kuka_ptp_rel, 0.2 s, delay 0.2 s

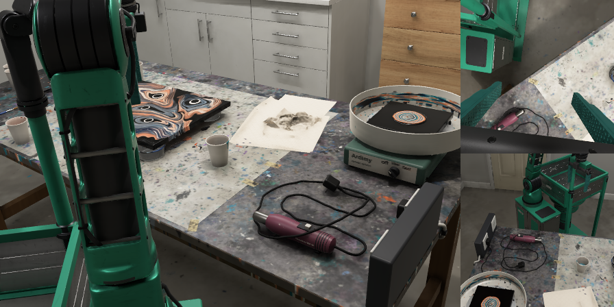R joints -97 7 -7 82 9 92 80, 266 437 395, 0 0 -100, -2 100 0, 128. Camera 379 -594 771, 7 87 -48, 99 -12 -7

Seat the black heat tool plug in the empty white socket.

PTP_REL {A1 3.51, A2 1.84, A3 -2.66, A4 0.75, A5 -6.36, A6 -2.46, A7 -12.37}
